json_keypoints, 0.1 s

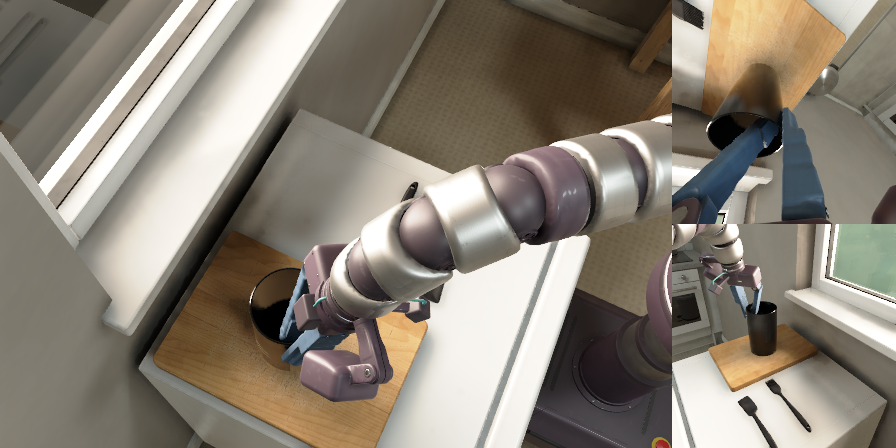R 653 500 165, 25 20 -95, -62 79 0, 11. Camera 548 704 1039, 14 -41 -90, -90 -43 5
{"arm": {"points": [623.0, 476.0, 278.4, 662.7, 487.8, 164.7, 643.6, 512.1, 164.8]}}

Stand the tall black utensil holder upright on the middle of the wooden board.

{"arm": {"points": [622.0, 475.4, 278.3, 670.2, 476.7, 164.6, 634.1, 522.5, 164.7]}}
